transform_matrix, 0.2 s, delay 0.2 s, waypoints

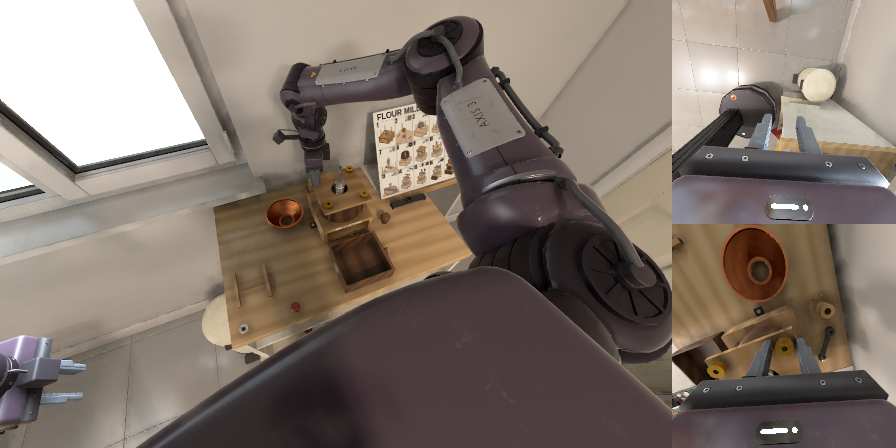R 601 -277 171, 0 -1 -100, 88 -47 0, 35. L 365 340 212, 1 0 -100, 98 -17 1, 35. Base. Head -33 56. Camera 116 -37 713, 47 -30 -83, -54 -84 0
right matrix: 0.470 0.883 -0.001 0.601 0.883 -0.470 -0.008 -0.277 -0.007 0.003 -1.000 0.171; gripper: 0.035
left matrix: 0.173 0.985 0.006 0.365 0.985 -0.173 -0.001 0.340 0.001 0.006 -1.000 0.212; gripper: 0.035
base: 0.000 0.000 0.000
head: -0.572 0.977

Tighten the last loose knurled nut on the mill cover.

right matrix: -0.360 0.933 0.004 0.600 0.933 0.360 -0.008 -0.278 -0.009 0.001 -1.000 0.170; gripper: 0.011
left matrix: 0.173 0.985 0.006 0.365 0.985 -0.173 0.000 0.340 0.001 0.006 -1.000 0.212
head: -0.563 0.977
